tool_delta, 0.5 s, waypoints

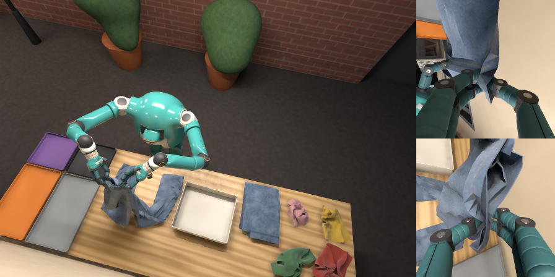R -483 1195 383, 33 69 -65, -33 -56 -76, 2, tips 0 -12 145, 12 7 147, -12 8 148. L -371 1147 354, -81 39 -44, 37 -23 -90, 0, tips 0 7 144, 12 -8 146, -12 -5 146. Base. Camera 2483, 5 87 48, 100 -5 0

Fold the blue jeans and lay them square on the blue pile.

R514529464479485479498t500526485i500479488m500477488 L491509488496484465500t500478487i500518491m500519490
